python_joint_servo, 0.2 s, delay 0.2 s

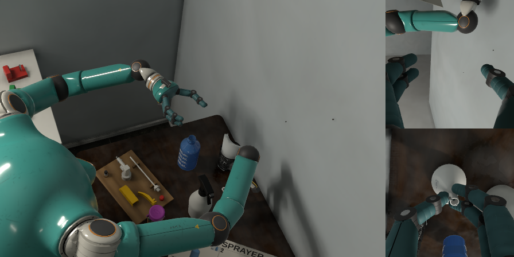R joints 80 40 -60 57 74 -83 -155, 614 -213 771, 0 0 -100, -99 -12 0, 0, tips 0 -9 145, 12 11 147, -12 5 146. L joints 56 38 -21 95 -60 48 36, 538 -5 1063, 13 -99 3, 99 13 -9, 92, tips 0 55 146, 12 -54 147, -12 -54 147. Torso joints 444. Base. Camera -138 -643 2300, 42 39 -82, 78 -62 11
right.servo_j([1.404, 0.698, -1.051, 0.998, 1.286, -1.443, -2.704])
right.gripper.move(0.000)
right.move_thumb(0.000, -0.009, 0.145)
right.move_index(0.012, 0.011, 0.147)
right.move_middle(-0.012, 0.005, 0.146)
left.servo_j([0.972, 0.662, -0.372, 1.661, -1.051, 0.832, 0.636])
left.gripper.move(0.092)
left.move_thumb(0.000, 0.055, 0.146)
left.move_index(0.012, -0.054, 0.147)
left.move_middle(-0.012, -0.054, 0.147)
torso.move(0.444)
base.move(0.000, 0.000, 0.000)

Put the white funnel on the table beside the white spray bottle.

right.servo_j([1.418, 0.651, -1.053, 0.888, 1.306, -1.458, -2.766])
right.move_thumb(0.000, -0.004, 0.143)
right.move_index(0.012, 0.006, 0.145)
right.move_middle(-0.012, 0.004, 0.145)
left.servo_j([0.971, 0.661, -0.372, 1.660, -1.051, 0.832, 0.635])
